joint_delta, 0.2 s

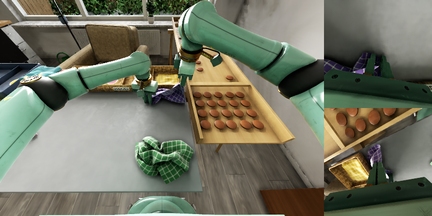R joints 103 23 -74 91 124 -127 34, 581 -89 917, 15 0 -99, -96 22 -15, 2. L joints 96 18 -86 75 115 -105 75, 598 73 783, -1 -4 -100, 26 96 -4, 15. Torso joints 182. Base. Head 0 52. Camera 215 0 1207, 62 0 -78, 0 -100 0

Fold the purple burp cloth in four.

R500500500499500499499498 L497499499499496503499495 B500500500 E500500
